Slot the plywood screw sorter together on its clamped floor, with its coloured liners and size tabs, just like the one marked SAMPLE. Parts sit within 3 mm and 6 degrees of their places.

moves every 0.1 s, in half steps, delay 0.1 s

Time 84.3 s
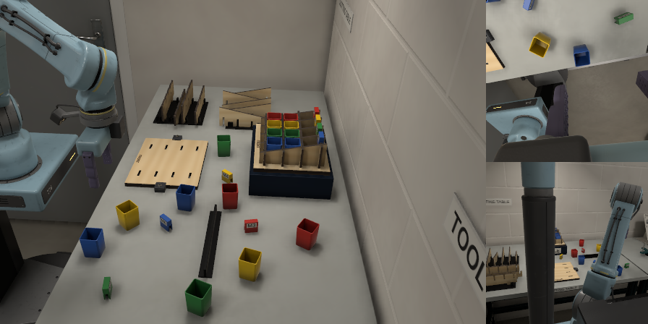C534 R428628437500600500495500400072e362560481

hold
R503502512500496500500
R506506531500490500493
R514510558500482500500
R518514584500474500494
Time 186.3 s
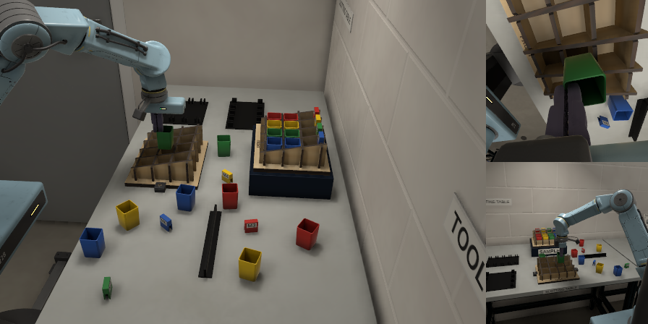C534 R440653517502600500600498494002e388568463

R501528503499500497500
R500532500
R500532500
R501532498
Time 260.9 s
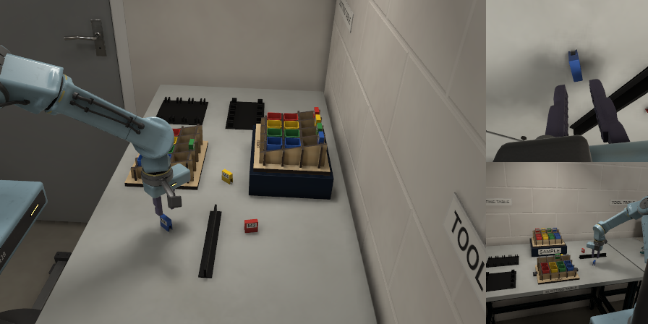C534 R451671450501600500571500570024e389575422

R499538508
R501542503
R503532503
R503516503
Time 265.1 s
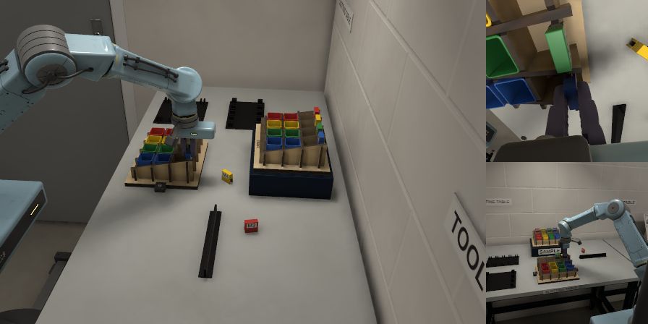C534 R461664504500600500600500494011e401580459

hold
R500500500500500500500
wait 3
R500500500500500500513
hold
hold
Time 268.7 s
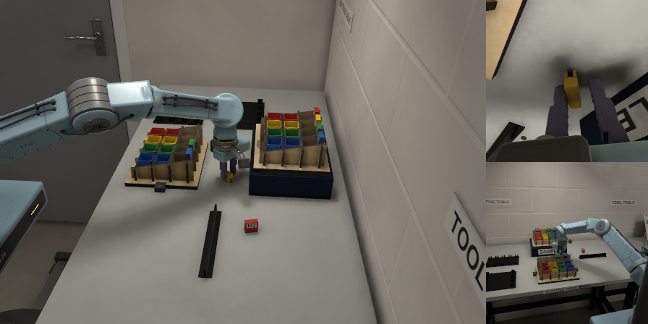C534 R487680501500600500570500572024e418608463

hold
R500500500500500500476
hold
hold
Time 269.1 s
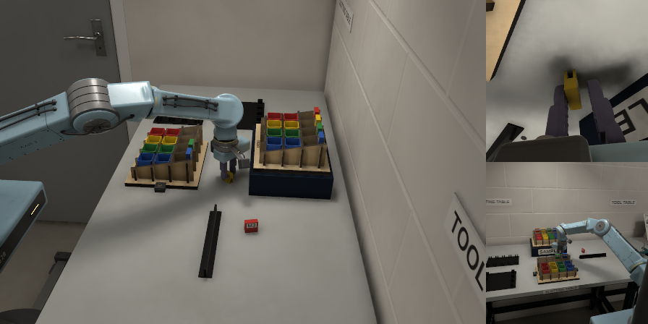C534 R487680501500600500570500572012e418608463

hold
hold
hold
R500496500
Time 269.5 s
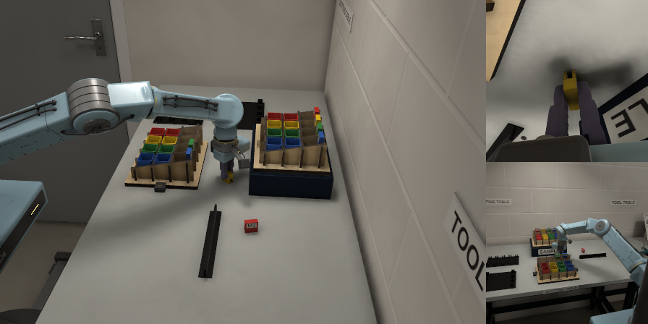C534 R487680501500600500570500572011e418608463

R497484501500502500500
R496468505500504500500
R484450517500516500500
R471440531500528500500
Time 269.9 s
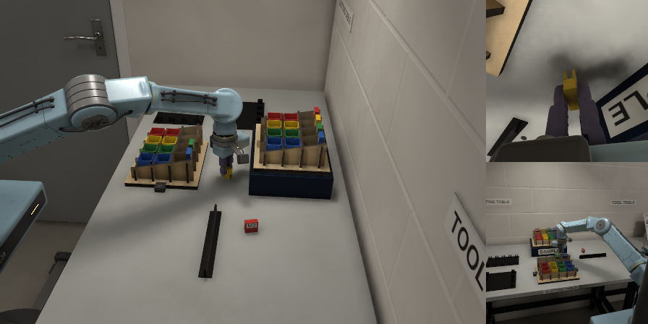C534 R486673502500600500574499568011e416604464

R454434550500544500500e473448517
R444438563499556502500
R438438567499560502500
R438440567500560500500
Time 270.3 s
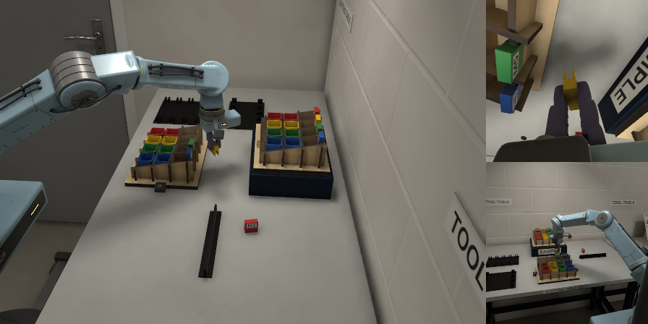C534 R474659515500600500594500535011e409592469

R446454559500554500500
R454472550500546500500
R466494538499534502500
R476512526499524502500
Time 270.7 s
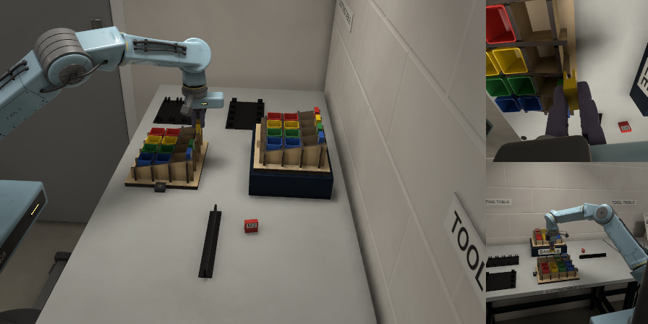C534 R464653526500600500600500501011e402585475

R489526515500514500500
R494530508
R497520503500502500500
hold
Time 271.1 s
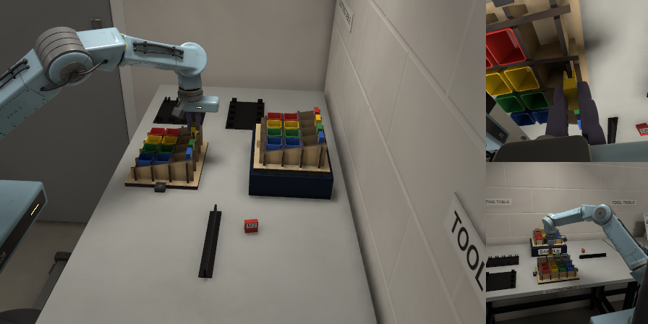C534 R462658528500600500600500494011e403586476

hold
hold
R500510500503500499500
R500520500504500500500
R500524500
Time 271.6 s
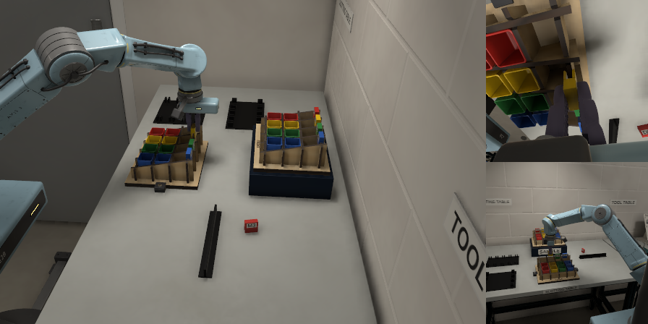C534 R462659528500600501600500494011e403587475

R500522500
R500520500
R503516499
R500508500
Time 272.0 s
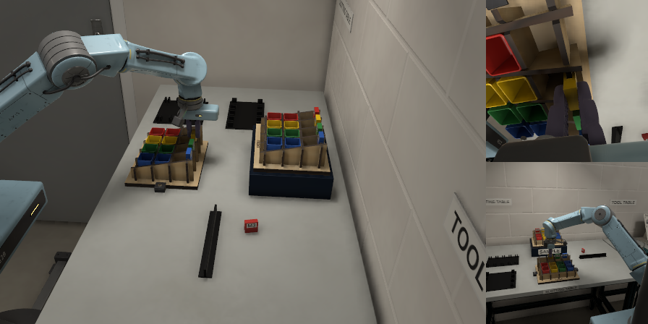C534 R462664528500600502600500494011e404588475

hold
hold
R500500500
hold
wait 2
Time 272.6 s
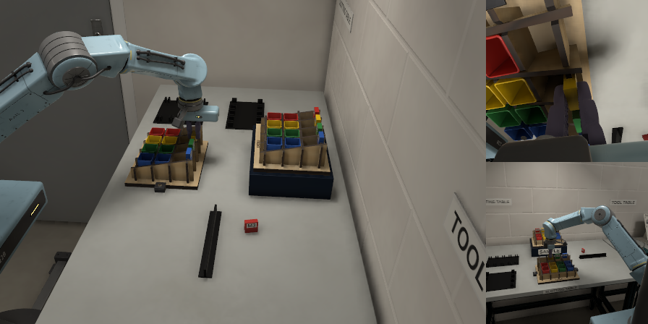C534 R462664528500600502600500494011e404588475

R500500500500500500513
hold
hold
hold
hold
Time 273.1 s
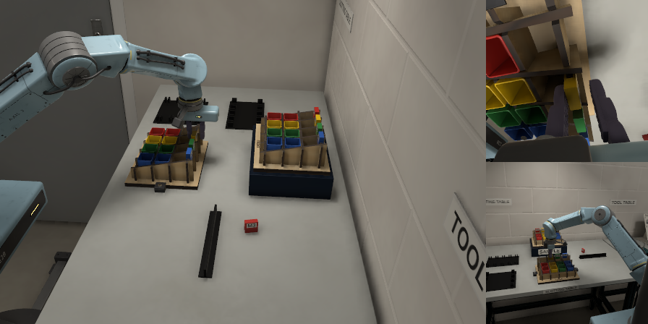C534 R462664528500600502600500494024e404588475

R498488499
R498474499
R500456496500502500500
R506446487500506500500
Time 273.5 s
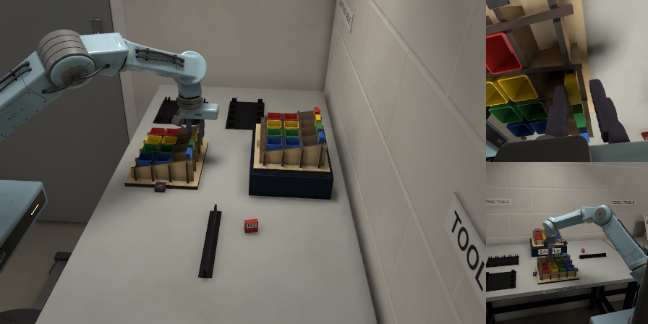C534 R462660528500600502600500494024e403586475

R515454471500514500500
R523472456503524499500
R534496436503534499500
R542512418502542501500
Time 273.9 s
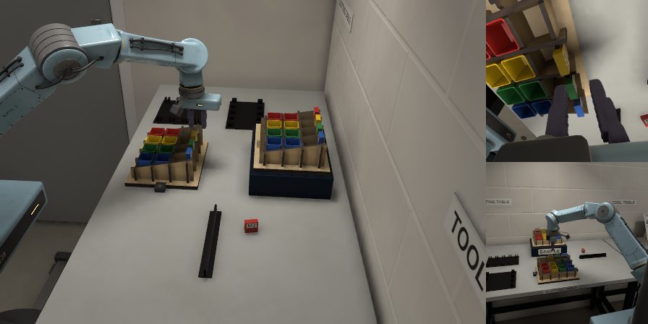C534 R466652520501600503598499480024e402583470

R551520407502548501500
R554524401503552499500
R553524399501554498500
R554526395501554498500
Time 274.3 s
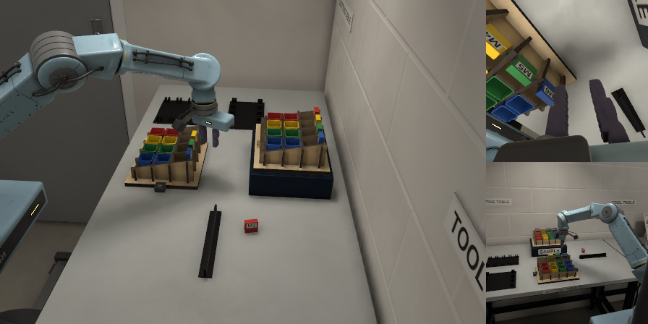C534 R476656500502600504584500446024e405586462

R556526396501554498500
R555524397502552496500
R556524396502554496500
R553524399501552498500
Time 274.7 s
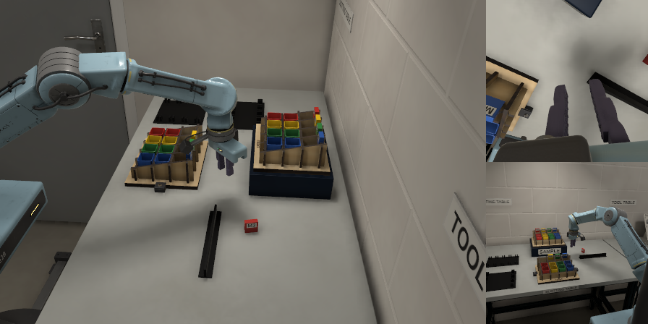C534 R489662477506600503555500417024e410593454

R549524406501548498500
R545520417501542498500
R534514436501532498500
R523510458499522497500
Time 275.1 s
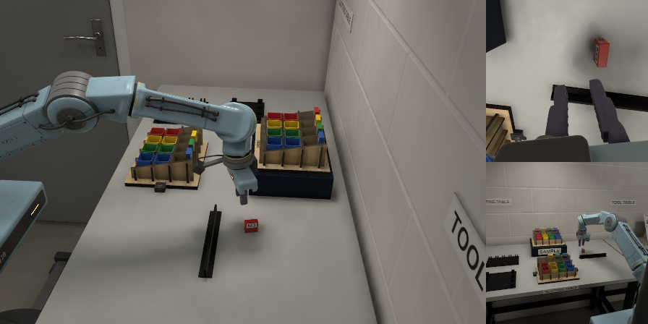C534 R499666458508600502524500403024e416603449

R511506479499512497500
R503502493
hold
hold
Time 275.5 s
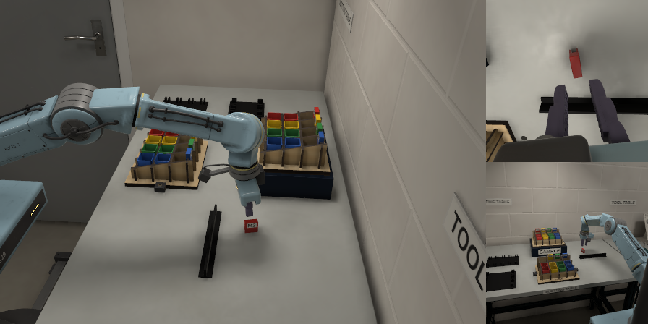C534 R501667454509600501516500401024e416605448

R506508501
R512518498
R512528497
R512532498499502502500
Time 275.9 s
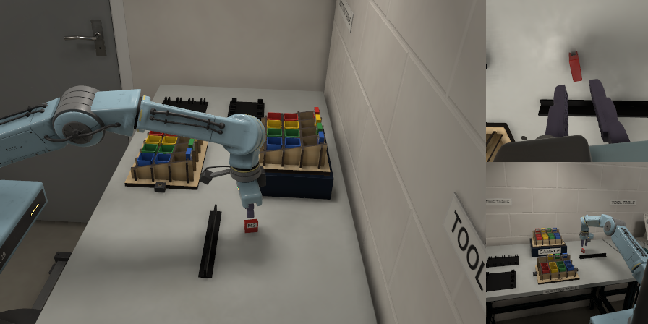C534 R503670453509600501516500401024e418609448

R507538499
R503544499500500500500
R500530496
R501516494
